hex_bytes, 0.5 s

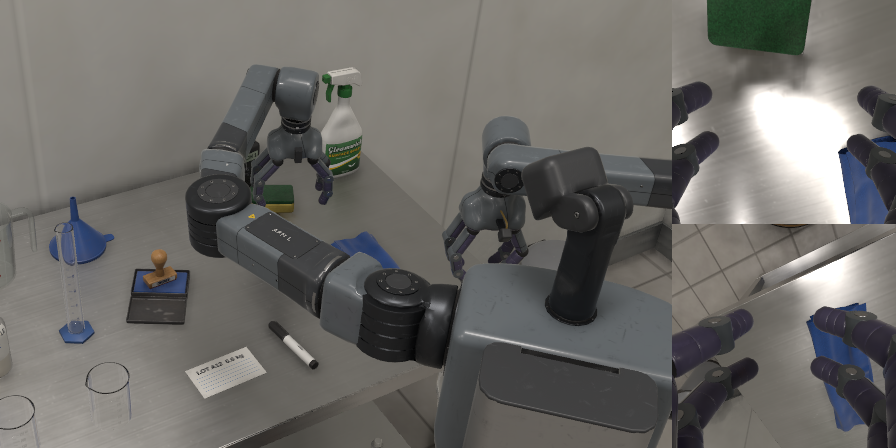R 342 1146 1386, -1 100 1, -99 -1 -15, 45, tips 22 -32 176, 22 32 176, -22 32 175, -22 -32 176. L -9 1239 1710, -2 100 9, 98 0 19, 111, tips 22 66 176, 22 -65 176, -22 -65 176, -22 65 176. Camera 1332, 4 61 79, 100 -7 0

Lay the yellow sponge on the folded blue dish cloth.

96F44E7007FB814926B31800800800800800800800800800800800800A956CF8C87EB8798DA42C800800800800800800800800800800800800
